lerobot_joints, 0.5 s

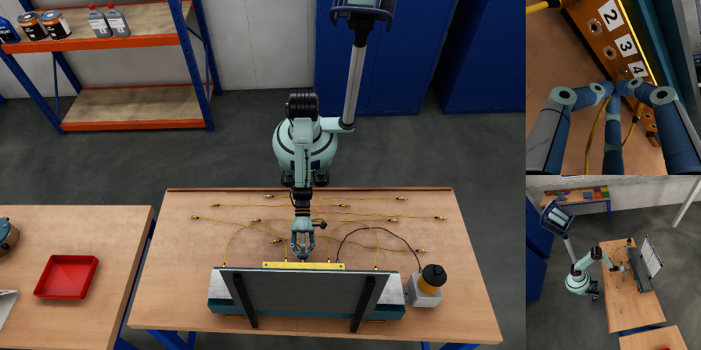R joints 2 34 122 -2 -46 61, 608 -19 64, 88 -1 -47, 22 -87 44, 2, tips 0 -9 145, 9 5 145, -8 4 145. Torso joints 280. Base. Camera 1204 -17 1310, -62 -11 -78, -6 99 -10
{"j1.pos": 2.3, "j2.pos": 33.8, "j3.pos": 122.1, "j4.pos": -2.3, "j5.pos": -45.6, "j6.pos": 61.1, "grip.pos": 2, "thumb_x.pos": 0.0, "thumb_y.pos": -8.5, "thumb_z.pos": 145.1, "index_x.pos": 9.1, "index_y.pos": 5.1, "index_z.pos": 145.2, "middle_x.pos": -7.6, "middle_y.pos": 3.6, "middle_z.pos": 144.8, "t1.pos": 280.0, "forward.pos": 0.0, "left.pos": 0.0, "turn_left.pos": 0.0}

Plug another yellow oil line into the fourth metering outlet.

{"j1.pos": 2.3, "j2.pos": 34.8, "j3.pos": 119.6, "j4.pos": -2.5, "j5.pos": -44.2, "j6.pos": 61.3, "grip.pos": 0, "thumb_x.pos": 0.0, "thumb_y.pos": -4.7, "thumb_z.pos": 144.0, "index_x.pos": 5.0, "index_y.pos": 2.7, "index_z.pos": 143.1, "middle_x.pos": -3.0, "middle_y.pos": 1.7, "middle_z.pos": 142.5, "t1.pos": 280.1, "forward.pos": 0.0, "left.pos": 0.0, "turn_left.pos": 0.0}
